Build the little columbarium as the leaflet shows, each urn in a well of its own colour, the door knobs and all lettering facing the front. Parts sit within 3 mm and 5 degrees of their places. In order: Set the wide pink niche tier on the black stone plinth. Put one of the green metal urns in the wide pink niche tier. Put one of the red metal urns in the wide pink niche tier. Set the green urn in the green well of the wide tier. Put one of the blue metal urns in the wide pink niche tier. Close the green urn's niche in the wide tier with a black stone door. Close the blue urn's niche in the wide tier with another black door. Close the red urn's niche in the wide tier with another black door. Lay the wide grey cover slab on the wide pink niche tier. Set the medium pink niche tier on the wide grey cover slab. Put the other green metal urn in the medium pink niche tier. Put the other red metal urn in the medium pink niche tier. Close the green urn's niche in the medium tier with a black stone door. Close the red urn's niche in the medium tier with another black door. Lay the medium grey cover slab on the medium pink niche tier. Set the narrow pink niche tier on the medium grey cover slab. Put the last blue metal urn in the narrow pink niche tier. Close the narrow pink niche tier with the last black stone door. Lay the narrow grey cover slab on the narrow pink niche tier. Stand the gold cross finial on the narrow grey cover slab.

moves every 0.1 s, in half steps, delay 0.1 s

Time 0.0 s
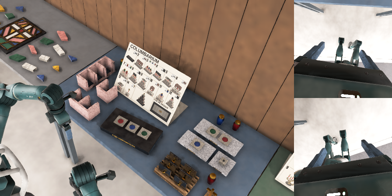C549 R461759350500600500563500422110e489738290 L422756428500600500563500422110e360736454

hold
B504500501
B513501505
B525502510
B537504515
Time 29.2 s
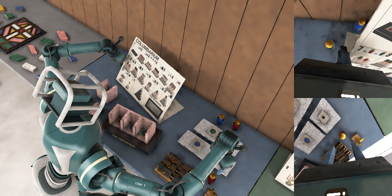C549 R587788403500600500533500406051e534750354 L479801586546581536562500422000e380764554

L499500488
L499500488500498500500
L497498490500498500500
L498498492500498500500
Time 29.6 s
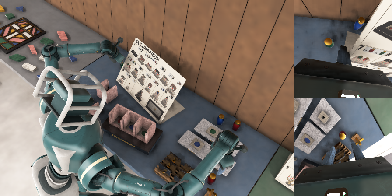C549 R587788403500600500533500406051e534750354 L479801583545581537564500423000e380764554

hold
hold
L500502500
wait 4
L502502500
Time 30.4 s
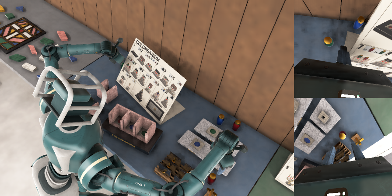C549 R587788403500600500533500406051e534750354 L479801582545581538564500424000e380764554

hold
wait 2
L498500498
L496500492500498500500
L497498490
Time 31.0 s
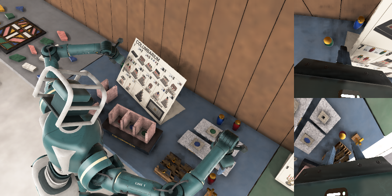C549 R587788403500600500533500406051e534750354 L479801582545581538564500424000e380764554

L497498490500498500500
L497500490
L497500488500498500500
L495500490
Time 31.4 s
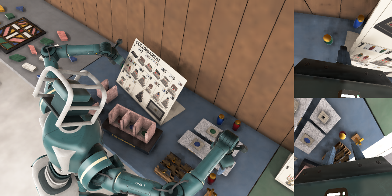C549 R587788403500600500533500406051e534750354 L478801580544581538566500425000e379765554

L494500492500498500500
L496500492
L497500490500498500500
L497500488500496500500
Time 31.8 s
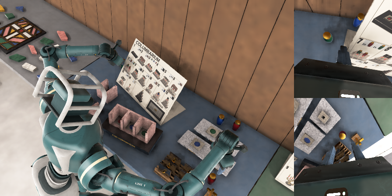C549 R587788403500600500533500406051e534750354 L477801578544581539567500426000e378765553

L497500490
L497500490
L495500490500498500500
L495500490
